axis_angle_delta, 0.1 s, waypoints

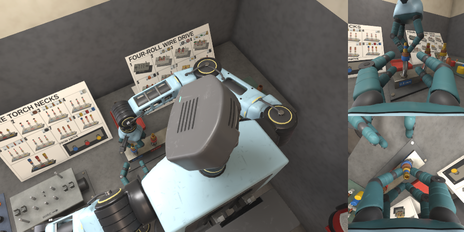R 369 112 145, 0 0 -100, 67 75 0, 10, tips 18 -12 129, 19 14 131, -19 3 131, -19 -7 130. L 290 152 119, 90 -38 22, -39 -92 0, 42, tips 19 29 131, 19 -30 132, -19 -29 131, -19 29 131. Base. Camera -88 165 1079, 45 -23 -86, -49 -87 -2

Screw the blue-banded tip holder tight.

right position: -0.8 -0.4 0.1; rotation: 0.00 0.01 -1.00 26.3; gripper: 0.0; thumb: 0.0 1.8 -0.8; index: 0.0 -3.0 -1.7; middle: 0.0 -2.9 -2.0; ring: 0.0 2.7 -1.8
left position: 0.0 0.0 0.0; rotation: -0.30 -0.95 0.00 0.1; gripper: 4.2; thumb: 0.0 0.0 0.0; index: 0.0 0.0 0.0; middle: 0.0 0.0 0.0; ring: 0.0 0.0 0.0
base: 0.0 0.0 0.0
